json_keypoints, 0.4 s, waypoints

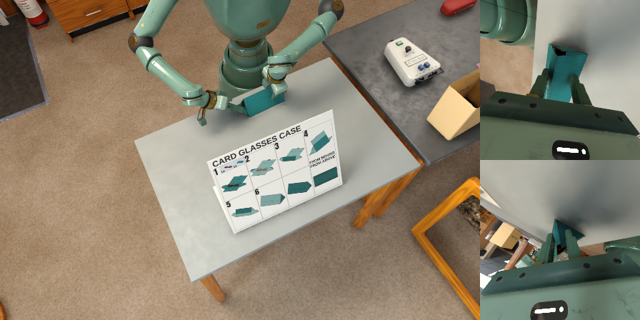R 387 -239 45, 19 73 -66, -75 -33 -58, 22. L 378 -87 48, -24 0 -97, 97 1 -24, 42. Base. Camera 1178 -553 1201, -45 17 -88, 45 89 -6
{"right": {"points": [363.8, -327.1, 124.2, 402.5, -232.6, 57.7, 370.9, -246.4, 33.2]}, "left": {"points": [406.6, -86.4, 164.8, 407.4, -86.6, 40.9, 347.6, -87.2, 55.8]}, "base": [0.0, 0.0, 0.000]}

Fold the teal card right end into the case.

{"right": {"points": [359.3, -324.0, 121.5, 397.9, -229.5, 55.0, 366.3, -243.2, 30.5]}, "left": {"points": [406.2, -85.9, 160.8, 406.1, -85.9, 37.1, 347.7, -86.5, 51.8]}}
